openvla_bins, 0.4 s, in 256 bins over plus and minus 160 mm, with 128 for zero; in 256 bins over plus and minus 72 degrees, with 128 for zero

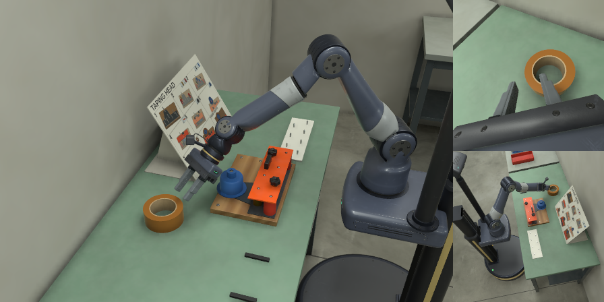R -124 118 1356, -60 79 7, -56 -48 68, 40. Base. Camera 997, -1 -81 -58

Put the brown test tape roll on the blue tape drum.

111 150 125 128 127 126 93 128 128 128
